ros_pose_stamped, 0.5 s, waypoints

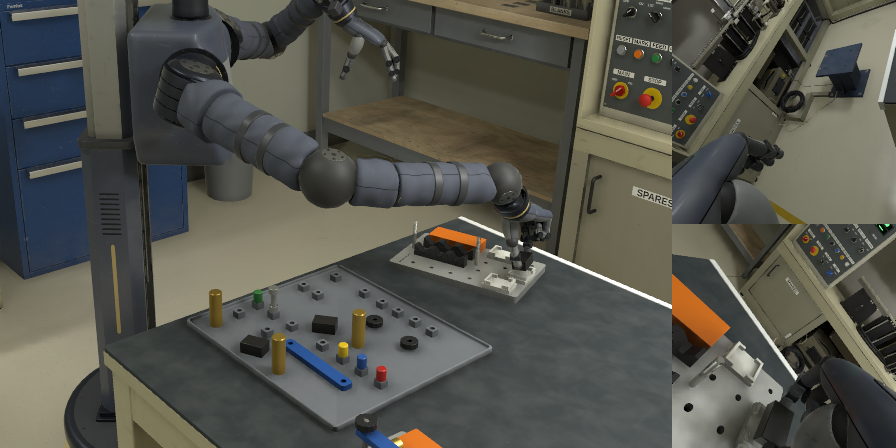R 691 -253 60, 19 0 -98, 54 84 11, 22, tips 15 21 124, 15 70 125, 7 45 63, -10 43 56, -22 42 51. L 423 293 256, 0 0 -100, -100 0 0, 96, tips 15 12 123, 21 -106 124, 4 -106 125, -12 -107 122, -28 -104 102. Base. Camera 275 -1794 802, 4 91 -41, 100 -3 3
right_pose: {position: {x: 0.6909, y: -0.2531, z: 0.0602}, orientation: {x: 0.283, y: 0.954, z: 0.029, w: 0.089}}
right_gripper: {position: 0.0216}
right_thumb: {thumb_x: 0.0150, thumb_y: 0.0208, thumb_z: 0.1242}
right_index: {index_x: 0.0151, index_y: 0.0698, index_z: 0.1250}
right_middle: {middle_x: 0.0066, middle_y: 0.0451, middle_z: 0.0631}
right_ring: {ring_x: -0.0102, ring_y: 0.0435, ring_z: 0.0556}
right_little: {little_x: -0.0222, little_y: 0.0420, little_z: 0.0508}
left_pose: {position: {x: 0.4229, y: 0.2928, z: 0.2561}, orientation: {x: 0.707, y: -0.707, z: 0.000, w: 0.000}}
left_gripper: {position: 0.0960}
left_thumb: {thumb_x: 0.0151, thumb_y: 0.0120, thumb_z: 0.1231}
left_index: {index_x: 0.0211, index_y: -0.1057, index_z: 0.1242}
left_middle: {middle_x: 0.0040, middle_y: -0.1062, middle_z: 0.1253}
left_ring: {ring_x: -0.0125, ring_y: -0.1069, ring_z: 0.1215}
left_little: {little_x: -0.0281, little_y: -0.1044, little_z: 0.1022}
base: {forward: 0.0000, left: 0.0000, turn_left: 0.000}

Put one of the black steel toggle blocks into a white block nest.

right_pose: {position: {x: 0.6913, y: -0.2522, z: 0.0544}, orientation: {x: 0.280, y: 0.956, z: 0.029, w: 0.090}}
right_gripper: {position: 0.0056}
right_thumb: {thumb_x: 0.0170, thumb_y: 0.0445, thumb_z: 0.1181}
right_index: {index_x: 0.0182, index_y: 0.0478, index_z: 0.1182}
right_middle: {middle_x: 0.0066, middle_y: 0.0437, middle_z: 0.0643}
right_ring: {ring_x: -0.0103, ring_y: 0.0437, ring_z: 0.0553}
right_little: {little_x: -0.0216, little_y: 0.0416, little_z: 0.0508}
left_pose: {position: {x: 0.4233, y: 0.2931, z: 0.2563}, orientation: {x: 0.707, y: -0.707, z: 0.000, w: 0.000}}
base: {forward: 0.0005, left: 0.0000, turn_left: 0.000}
